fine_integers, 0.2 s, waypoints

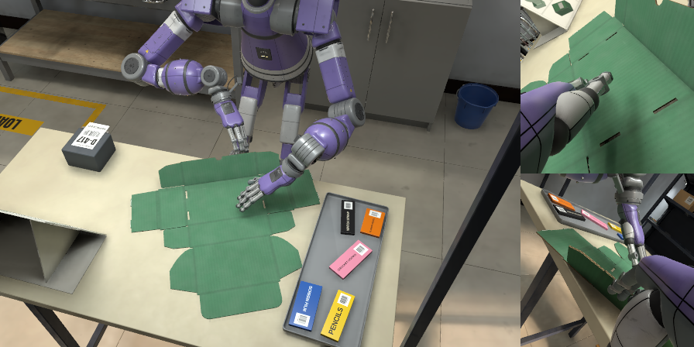R 374 5 852, 19 15 -97, 75 62 24, 96, tips 15 -12 123, 21 106 124, 4 107 125, -12 107 123. L 554 169 822, -3 4 -100, -48 88 5, 29, tips 58 -103 74, 27 -143 97, 4 -152 103, -18 -145 98. Base. Camera 1414 398 1916, -64 -20 -74, -28 96 -2
37401,504,85184,12830,27301,3344,9600,1504,-1213,12303,2109,10574,12421,397,10658,12491,-1241,10653,12251,55359,16896,82192,7757,-30288,-781,2947,5827,-10305,7403,2664,-14326,9666,423,-15178,10339,-1782,-14474,9762,0,0,0

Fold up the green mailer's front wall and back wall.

37408,515,85177,12829,27299,3343,9600,1493,-1193,12310,2112,10562,12425,397,10680,12487,-1251,10740,12183,56387,16728,79802,7393,-30650,1296,2876,5533,-10397,7458,2710,-14303,9666,423,-15328,10152,-1778,-14462,9750,5,-3,0
